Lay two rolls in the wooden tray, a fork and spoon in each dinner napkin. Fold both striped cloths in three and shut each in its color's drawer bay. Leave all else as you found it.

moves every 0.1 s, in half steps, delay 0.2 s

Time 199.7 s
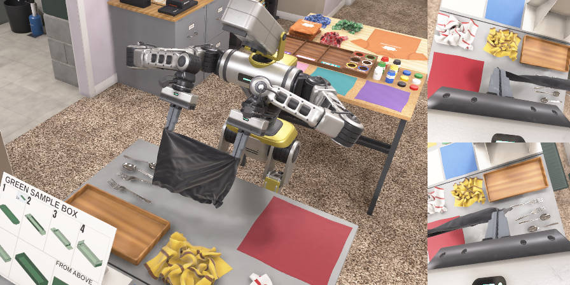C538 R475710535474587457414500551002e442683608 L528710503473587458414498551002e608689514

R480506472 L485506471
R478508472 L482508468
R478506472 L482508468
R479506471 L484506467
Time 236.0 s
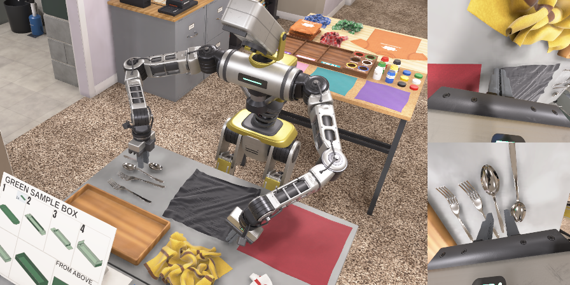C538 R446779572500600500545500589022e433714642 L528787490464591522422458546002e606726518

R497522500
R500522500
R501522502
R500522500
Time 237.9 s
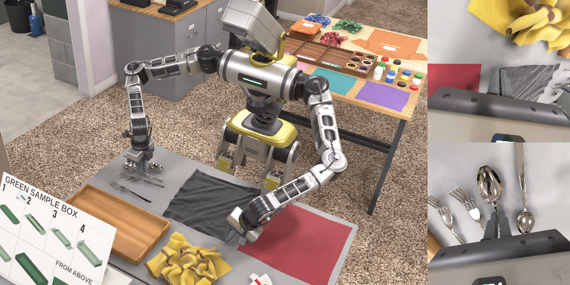C538 R445789572500600500547500588006e434718641 L528787490464591522422458546002e606726518

R517452492
R532448480
R546458468
R557474463
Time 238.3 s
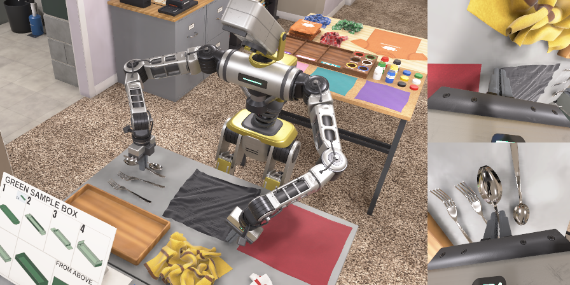C538 R449780570500600500547500588006e433715640 L528787490464591522422458546002e606726518

R562484459e508502443
R563486458e511502440
R565490456e516506439
R565494456
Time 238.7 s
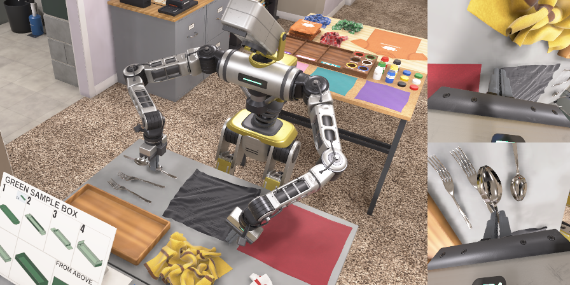C538 R462775561500600500547500588006e435716628 L528787490464591522422458546002e606726518

R563496458
R563496458
R565498459
R565502459
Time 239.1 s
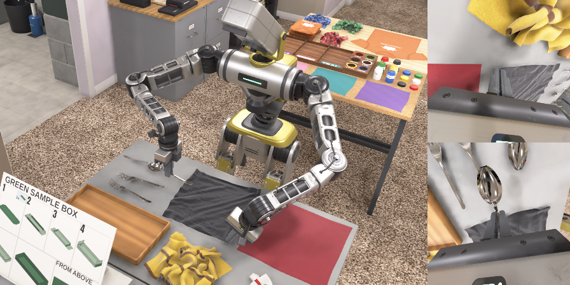C538 R476774551500600501547500588006e440718614 L528787490464591522422458546002e606726518

R563504458
R565504456
R563506458497498500500
R563510458
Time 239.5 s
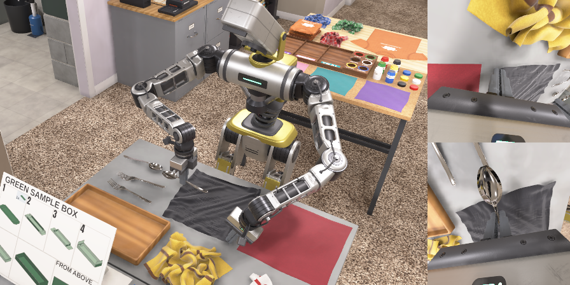C538 R491775542500600501547499588006e449720600 L528787490464591522422458546002e606726518

R563514458500498500500
R562518459
R556528461
R547538466
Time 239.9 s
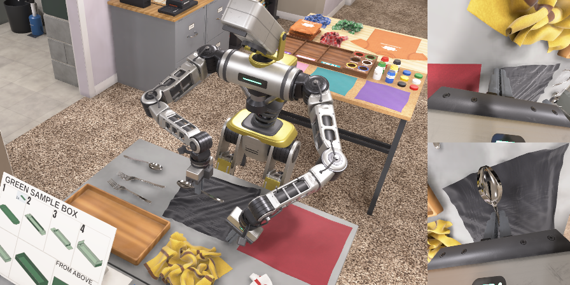C538 R505778533500600501546500589006e460722589 L528787490464591522422458546002e606726518

R527542479
R511536491
R503520498
hold
